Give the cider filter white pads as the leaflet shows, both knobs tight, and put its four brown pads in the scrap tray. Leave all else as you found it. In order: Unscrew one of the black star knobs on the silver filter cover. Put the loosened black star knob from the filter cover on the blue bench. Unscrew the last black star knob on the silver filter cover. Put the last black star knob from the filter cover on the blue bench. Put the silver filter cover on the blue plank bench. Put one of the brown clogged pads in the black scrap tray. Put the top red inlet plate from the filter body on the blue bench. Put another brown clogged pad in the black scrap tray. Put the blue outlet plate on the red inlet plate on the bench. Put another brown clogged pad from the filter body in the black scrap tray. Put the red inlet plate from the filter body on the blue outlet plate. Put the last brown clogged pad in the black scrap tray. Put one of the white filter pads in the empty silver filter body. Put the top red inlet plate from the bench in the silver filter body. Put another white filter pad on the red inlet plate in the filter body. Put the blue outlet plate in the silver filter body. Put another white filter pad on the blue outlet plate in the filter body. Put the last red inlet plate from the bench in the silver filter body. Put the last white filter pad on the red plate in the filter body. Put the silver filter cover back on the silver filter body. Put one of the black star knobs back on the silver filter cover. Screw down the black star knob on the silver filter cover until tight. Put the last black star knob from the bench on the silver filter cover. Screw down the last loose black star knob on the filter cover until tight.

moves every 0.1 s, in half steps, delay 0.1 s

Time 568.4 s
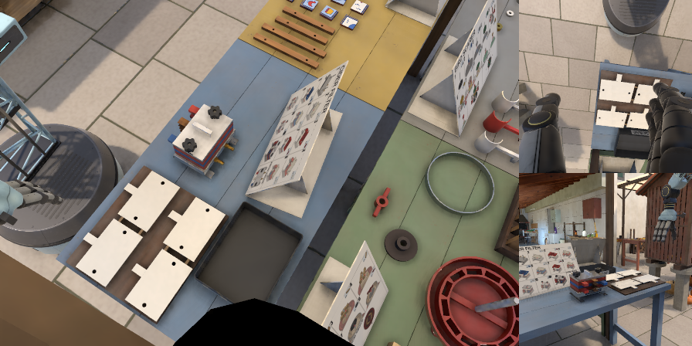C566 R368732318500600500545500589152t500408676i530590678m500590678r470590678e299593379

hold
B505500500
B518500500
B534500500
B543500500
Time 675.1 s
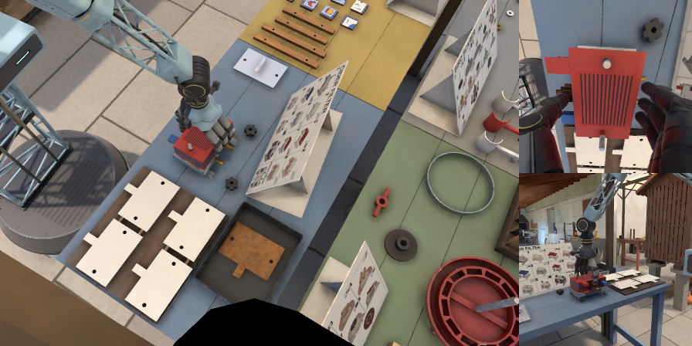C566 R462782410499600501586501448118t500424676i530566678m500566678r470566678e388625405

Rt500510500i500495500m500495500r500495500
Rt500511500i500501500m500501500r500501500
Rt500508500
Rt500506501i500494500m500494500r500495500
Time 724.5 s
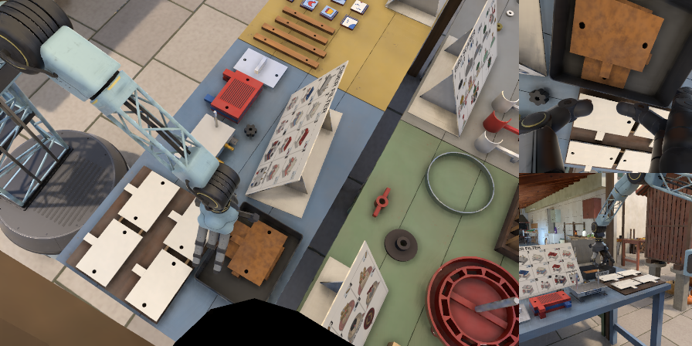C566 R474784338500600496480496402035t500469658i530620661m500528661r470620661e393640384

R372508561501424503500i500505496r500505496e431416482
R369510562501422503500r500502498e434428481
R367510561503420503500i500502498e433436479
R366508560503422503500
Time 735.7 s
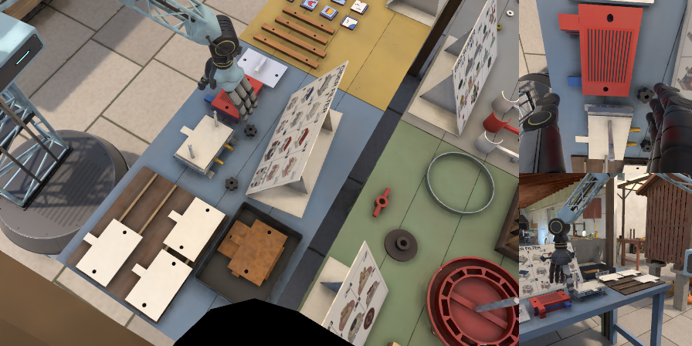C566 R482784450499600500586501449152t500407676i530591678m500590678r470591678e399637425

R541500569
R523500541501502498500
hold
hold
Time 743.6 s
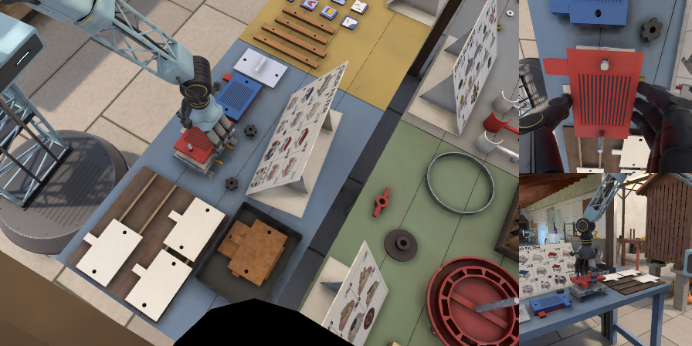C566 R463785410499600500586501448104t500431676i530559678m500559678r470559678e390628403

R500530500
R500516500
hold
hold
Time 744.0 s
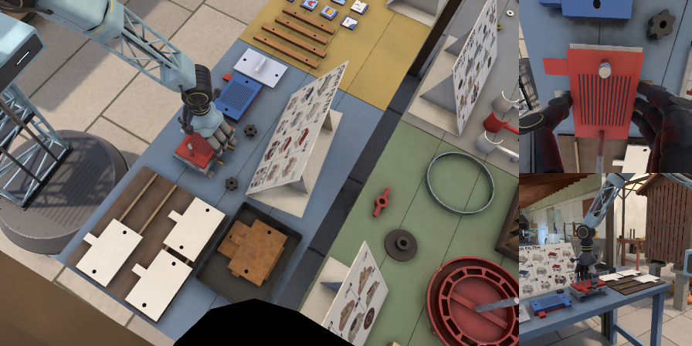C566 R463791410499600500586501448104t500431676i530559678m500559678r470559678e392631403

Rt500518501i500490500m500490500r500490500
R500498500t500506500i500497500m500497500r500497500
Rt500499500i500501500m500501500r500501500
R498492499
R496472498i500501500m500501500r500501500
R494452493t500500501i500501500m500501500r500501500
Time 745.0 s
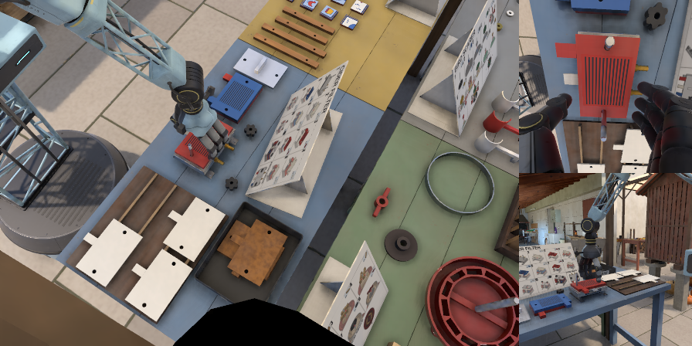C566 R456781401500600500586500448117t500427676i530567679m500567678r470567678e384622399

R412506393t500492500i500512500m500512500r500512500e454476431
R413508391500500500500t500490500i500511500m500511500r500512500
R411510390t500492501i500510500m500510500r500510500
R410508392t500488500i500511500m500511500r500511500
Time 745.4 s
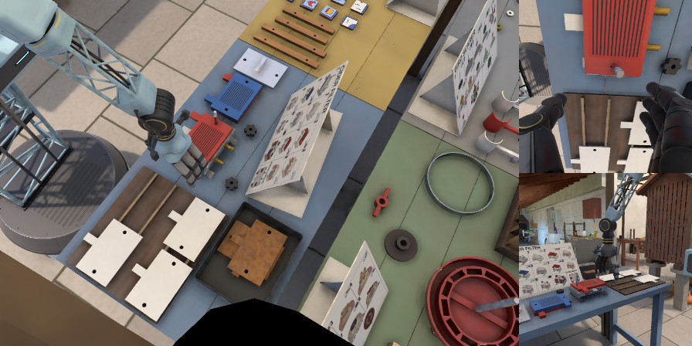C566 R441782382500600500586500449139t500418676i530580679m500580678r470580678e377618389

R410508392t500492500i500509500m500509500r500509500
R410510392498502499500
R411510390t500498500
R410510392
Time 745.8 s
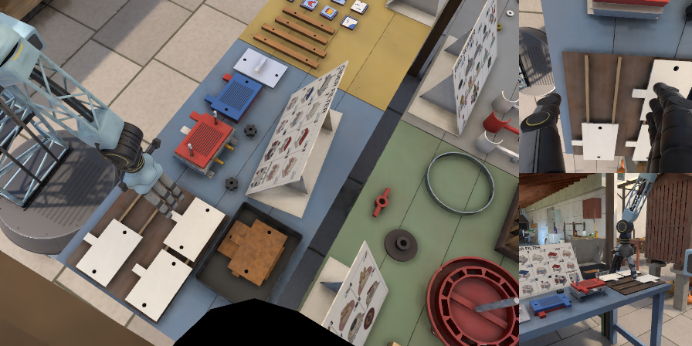C566 R420785357501600499585499448152t500408676i530591678m500590678r470591678e364615373

R409508391500500500500t500499500
R410510394e433502428
R412508397e434504431
R421510403498500499500
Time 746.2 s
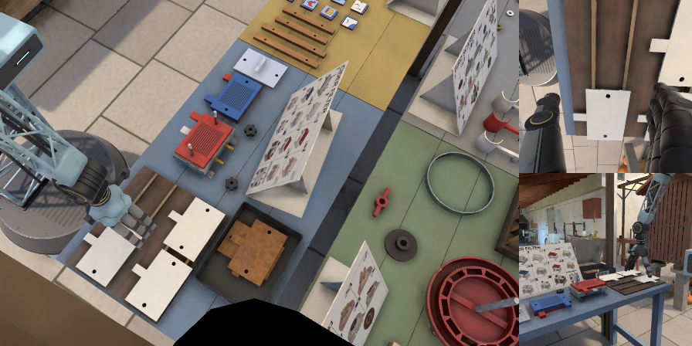C566 R402786336501600499585499448152t500407676i530590678m500590678r470591678e351615359

R440506425
R459506451
R480502476500500500500
hold
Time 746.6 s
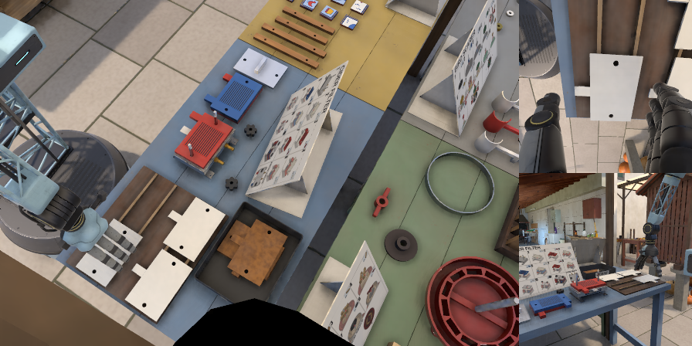C566 R393788324502600499586498448152t500407676i530590678m500590678r470591678e344616352

hold
hold
R500500500
R498504499
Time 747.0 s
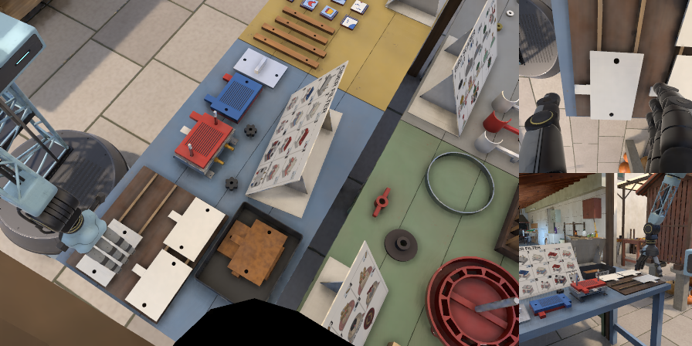C566 R393788324502600499586498448152t500407676i530590678m500590678r470591678e344616352

R500526500
R502548501
R502554501
R500542500
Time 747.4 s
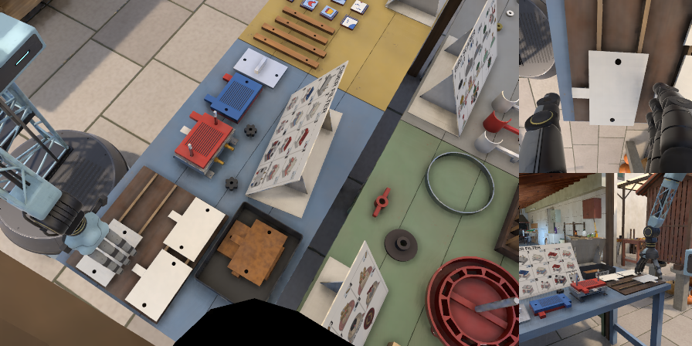C566 R393795324501600499586498448152t500407676i530590678m500590678r470591678e349621349

R499532502
R499528502
R500518500
hold
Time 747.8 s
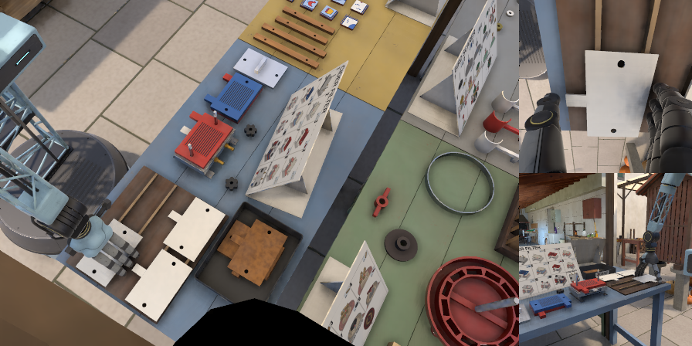C566 R393801324502600499586498448152t500407676i530590678m500590678r470591678e352625348

hold
R500500500t500502500i500498500m500498500r500498500
Rt500505500i500495500m500495500r500494500
R498500499t500508500i500492500m500492500r500491500
R498500499t500510499i500490499m500490499r500490499
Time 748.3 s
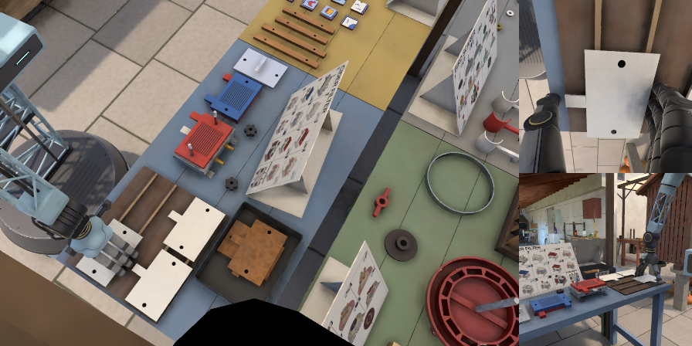C566 R393801324502600499585498448152t500411677i530587679m500587679r470587679e352625348

Rt500510499i500490499m500490499r500491499
Rt500500501i500502500m500501500r500502500
Rt500504503i500502501m500501501r500501501
Rt500509504i500499502m500499502r500499502
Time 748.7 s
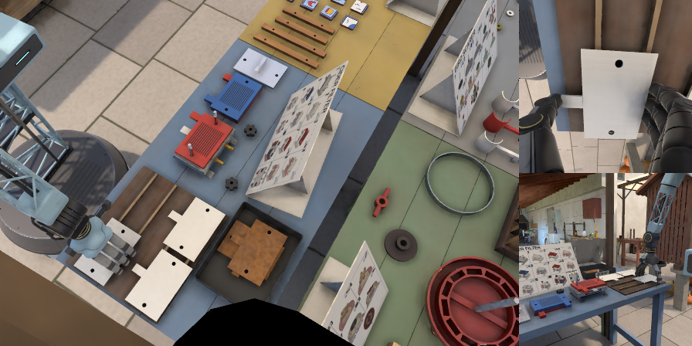C566 R393801324502600499586498448144t500414676i530582678m500582678r470582678e352625347

Rt500509503i500496502m500496502r500496502
R500498500t500509502i500494502m500493502r500494502
R500488500i500494501
R500474500r500494501
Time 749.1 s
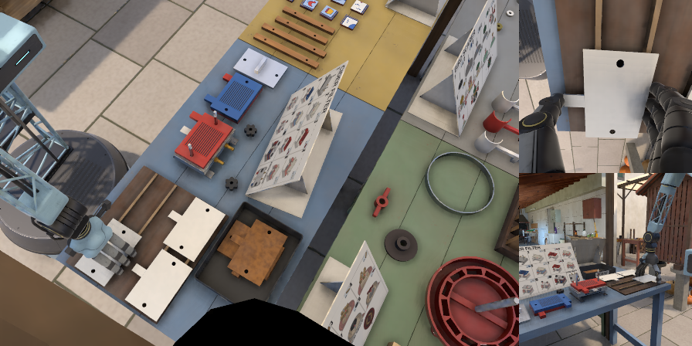C566 R393801324502600499586498448142t500417677i530582679m500582679r470582679e352625348

R500450500
R500436500t500509502i500496501m500495501
R502438501
R502454501
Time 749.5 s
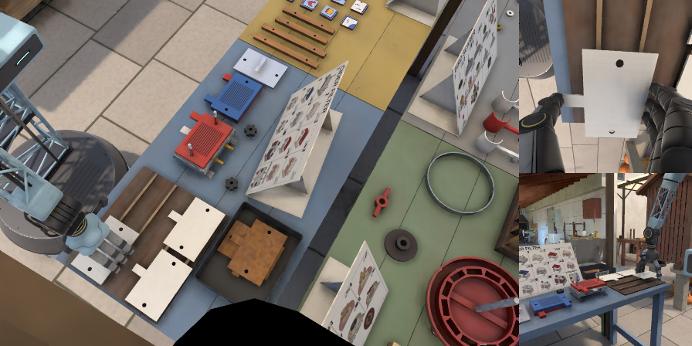C566 R393791324502600499585498448142t500416677i530581679m500581679r470581679e346617352

R501474498
hold
hold
hold
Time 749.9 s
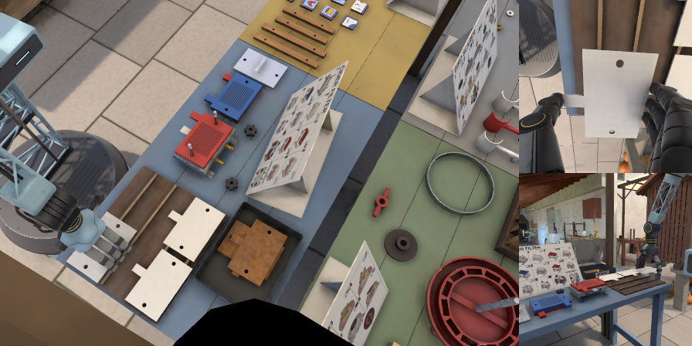C566 R393786324502600499586498448142t500416677i530581679m500581679r470581679e344615353

hold
R520490529
R544478559
R567466589
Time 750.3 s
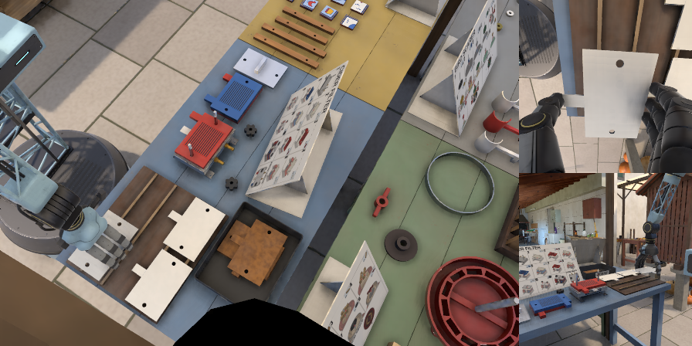C566 R397784329502600499585498448142t500416677i530581679m500581679r470581679e346614357

R578460605e537474569
R583456612e535476573
R584456615e535478573
R583456612e533482572
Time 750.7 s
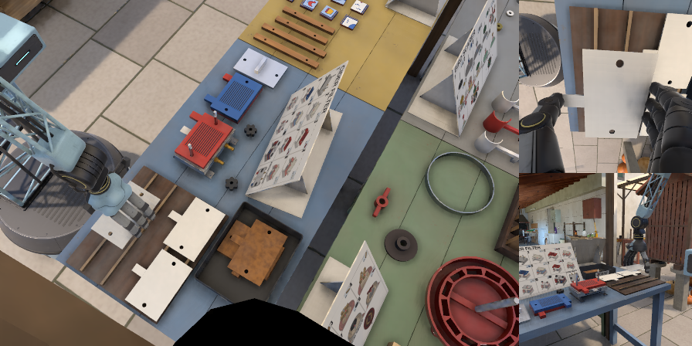C566 R413776351502600499585498448142t500416677i530581679m500581679r470581679e353608371

R583456612e531484569
R585456613500498500500e530490566
R587456614e529492563
R587458614e530498560
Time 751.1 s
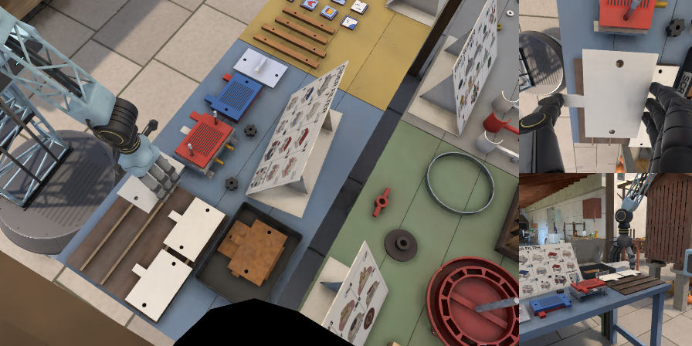C566 R430767374502600498586498449142t500416677i530581679m500581679r470581679e360606386

R583458612
R580464610
R577474607
R571490600
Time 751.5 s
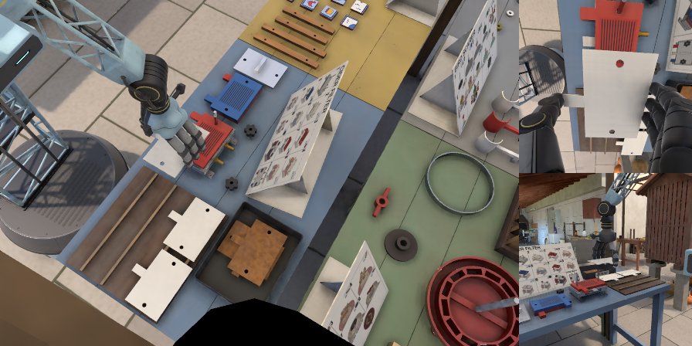C566 R446760396501600498586498449142t500416677i530581679m500581679r470581679e366606397

R565504589500498500500
R551526571
R536546551
R520556529
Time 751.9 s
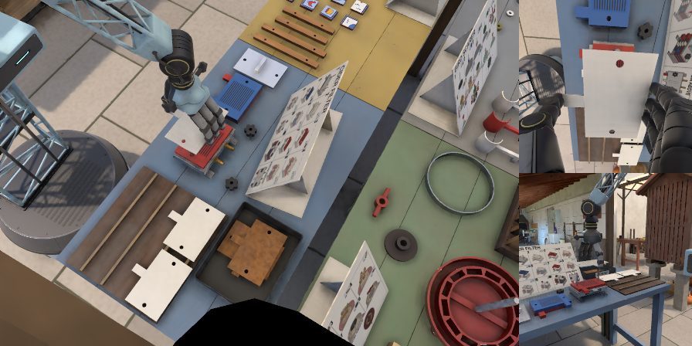C566 R457764411501600498586498449142t500416677i530581679m500581679r470581679e376612404

R508550510
R501530503
hold
R498500499500500500500
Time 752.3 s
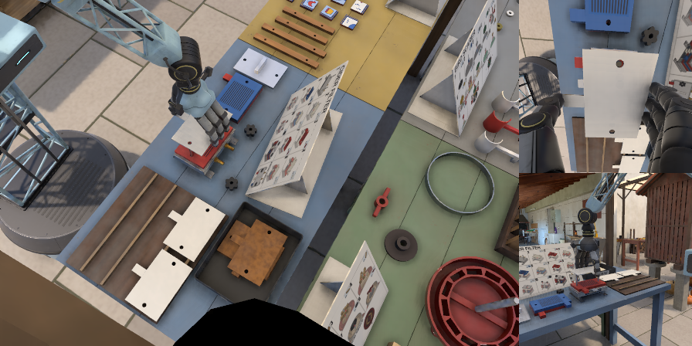C566 R459771413501600498586498449142t500416677i530581679m500581679r470581679e380616405

hold
hold
R499504497
R499506497
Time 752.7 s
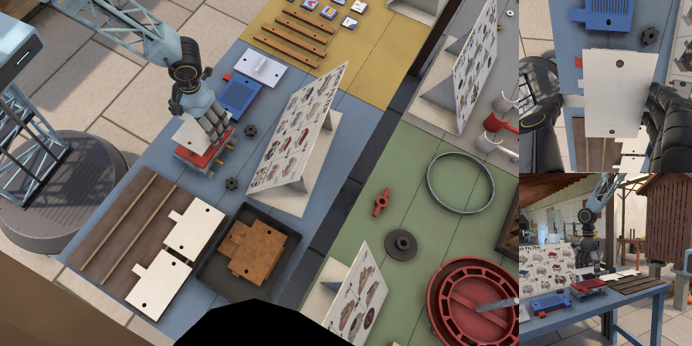C566 R459771413501600498586498449142t500416677i530581679m500581679r470581679e380616405

R499508497
R498508499
R497508501
R500506500
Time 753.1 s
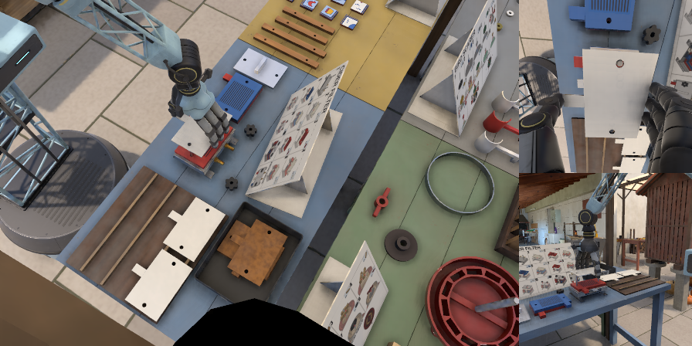C566 R458773413501600498586498449142t500416677i530581679m500581679r470581679e381617405

R500504500
hold
hold
hold
R500516500e508510493
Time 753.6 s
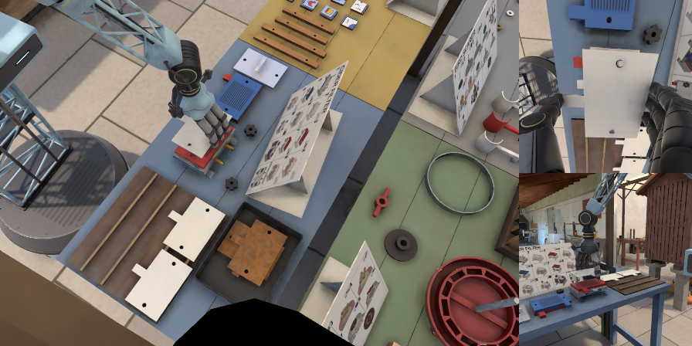C566 R458774413501600498586498449142t500416677i530581679m500581679r470581679e382618405

R500534500
R500546500
R500546500501500498500
R499544502
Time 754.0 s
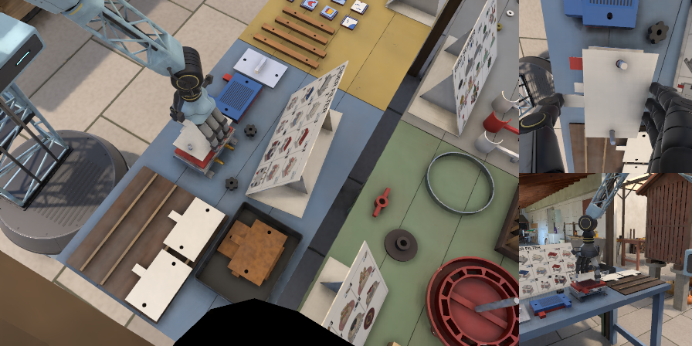C566 R458781413501600498586498449142t500416677i530582679m500581679r470581679e386622404

R497544501499500497500
R499536502
R499524502i500495502m500496501r500496501
R499512497
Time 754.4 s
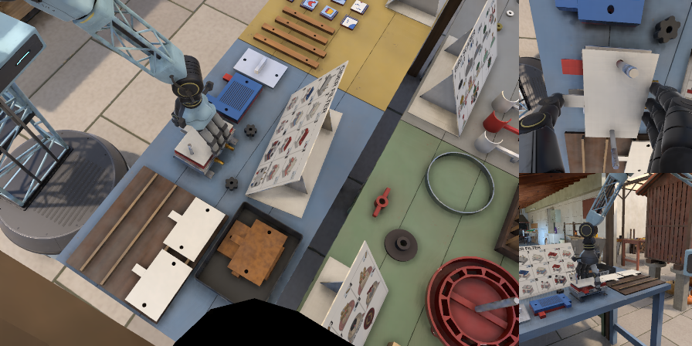C566 R458788413502600498586497449142t500416677i530582679m500581679r470581679e389626405

hold
R500500500
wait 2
R500498500t500505501i500497500m500498500r500498500
Rt500501500i500499500m500500501r500500501
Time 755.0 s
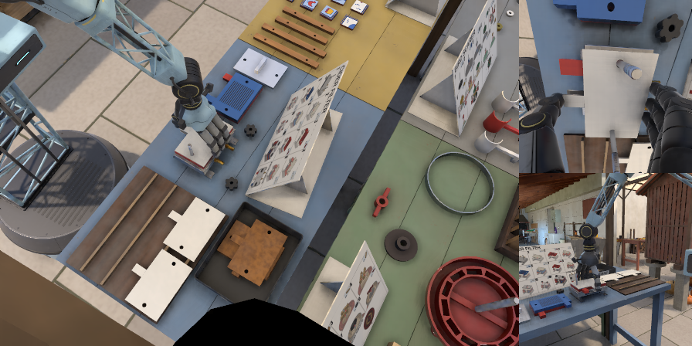C566 R458789413502600498586497449142t500416677i530582679m500581678r470581679e389626405

R500496500t500499500i500501500m500501500r500501500
R500494500
R501476503t500499501i500501501m500501500r500501500
R504460511t500499500i500501500
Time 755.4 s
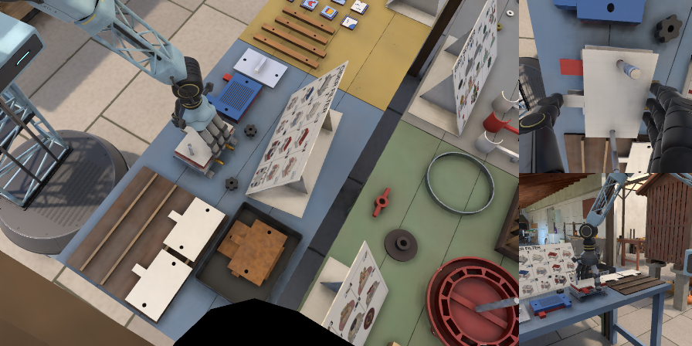C566 R458788413502600498586497449145t500415676i530583679m500583678r470583679e389625405

R520460533t500495500i500505500m500505500r500505500
R537474558501500503500t500494500i500505500m500506500r500506500
R557494587t500494500i500505500r500506500
R568506607501500503500t500497500i500502500m500503500
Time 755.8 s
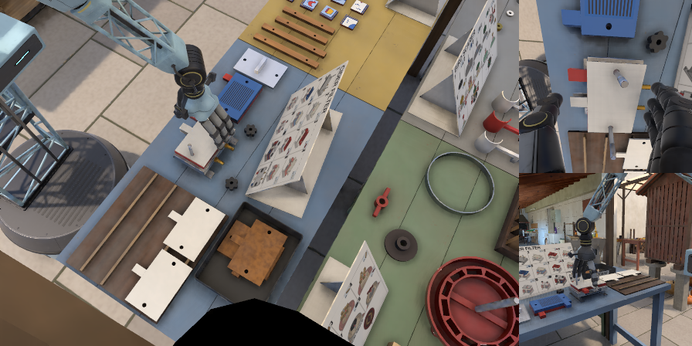C566 R463782421501600498586498449152t500409676i530589679m500589678r470589678e390625411

R572516618502500501500r500501500e547554556
R574518619502500501500e545558555
R571520611e544562557
R565518604502500501500
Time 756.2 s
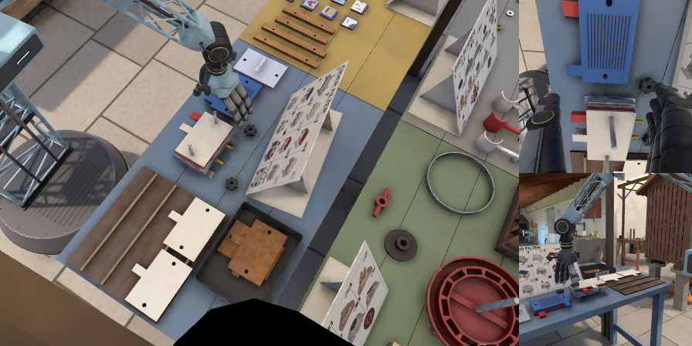C566 R478785444499600499586500449152t500407676i530590679m500591678r470590678e399637423

R549516581
R535510555
R517504525
hold
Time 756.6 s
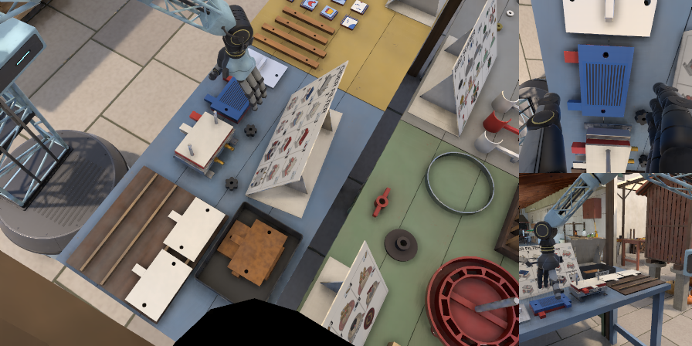C566 R487787458498600500586501449152t500407676i530590679m500591678r470590678e403644429

hold
hold
hold
R500524500t500504500i500497500m500496500r500497500
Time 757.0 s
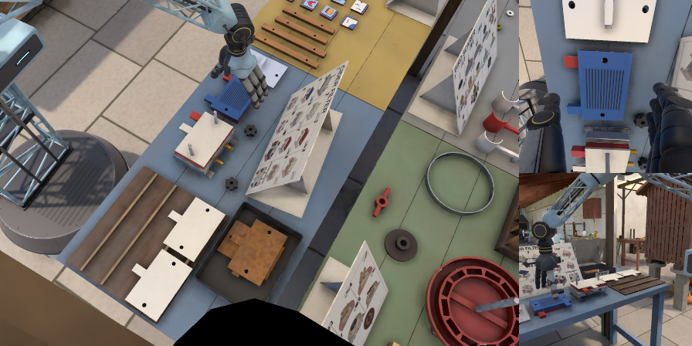C566 R487788459499600500586501449152t500407676i530590679m500591678r470590678e404645430

R500548500t500507500i500494500m500493500r500493500
R498558499t500510499i500491499m500490499r500490499
R500544500t500509499i500490499m500490499r500490499
R498534499t500509499i500491499m500495499r500491499
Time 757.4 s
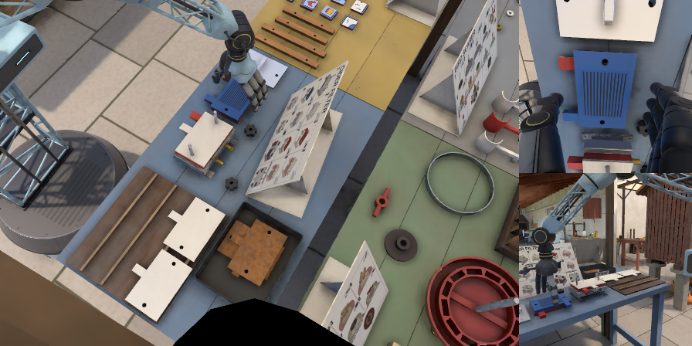C566 R487796459499600500586501449142t500416677i530582679m500581678r470581678e407651431

R500528500i500497499m500496500r500497500
R500520500t500500499i500498500m500497500r500498500
Rt500500499r500499500
Rt500501500
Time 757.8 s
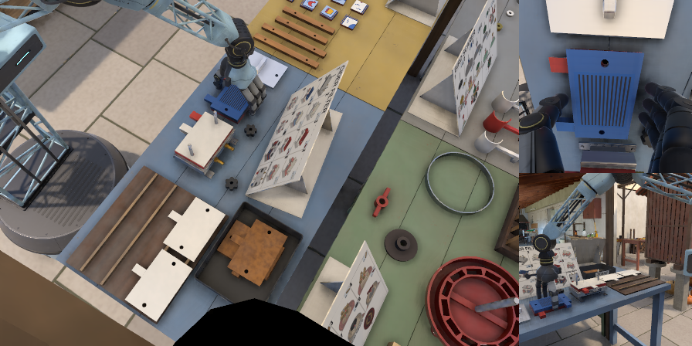C566 R487801459499600500586501449131t500421676i530576678m500576678r470576678e408654431

Rt500502501i500497501m500497501r500497501
Rt500501500i500499500m500499500r500499500
Rt500504500i500496500m500496500r500497500
R500498500t500507500i500494500m500494500r500494500
R500496500t500510500i500491500m500491500r500491500
